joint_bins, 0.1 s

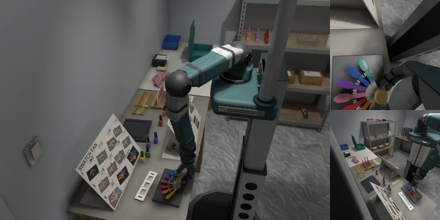R joints -53 85 111 -16 -165, 265 234 85, 47 37 -80, -63 -49 -60, 46, tips 15 17 124, 24 78 125, 6 77 126. Torso joints 993. Base. Camera 105 1110 1193, 20 -77 -60, -97 -23 -3

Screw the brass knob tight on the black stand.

128 128 128 128 128 123 128 128 128 128 128 128 128 128 128 128 128 128 128
